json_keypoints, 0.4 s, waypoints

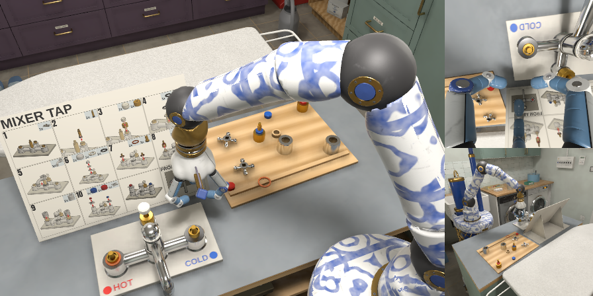R 416 312 120, 0 0 -100, 60 80 1, 44, tips 0 -30 133, 26 15 133, -26 15 132. Base. Camera -121 432 853, 64 -22 -73, -35 -94 -3
{"arm": {"points": [415.9, 311.1, 240.2, 397.2, 286.2, 120.1, 435.3, 337.1, 120.4], "thumb": [0.0, -29.9, 132.6], "index": [25.6, 15.0, 132.6], "middle": [-25.7, 15.2, 132.5]}, "base": [0.0, 0.0, 0.000]}

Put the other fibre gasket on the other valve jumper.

{"arm": {"points": [451.7, 156.5, 194.6, 433.9, 130.5, 74.5, 470.1, 183.0, 74.7], "index": [25.7, 15.0, 132.5], "middle": [-25.6, 14.9, 132.4]}}
